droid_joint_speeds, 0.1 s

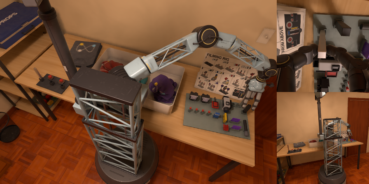R joints 43 68 -40 61 42 64 92, 485 -762 147, 0 0 -100, -99 -12 0, 10, tips 0 -20 175, 30 104 172, 0 14 177, -30 104 173. Torso joints 579. Base. Camera -507 -310 1181, 57 22 -79, 36 -93 0

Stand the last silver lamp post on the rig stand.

[0.00, 0.00, 0.00, 0.00, 0.00, 0.00, 0.00, 1.00, 0.000, 0.000, 0.000, 0.000, -0.026, 0.007, 0.000, 0.000, 0.000, 0.000, 0.000, 0.000, 0.000, 0.000, 0.000, 0.00]
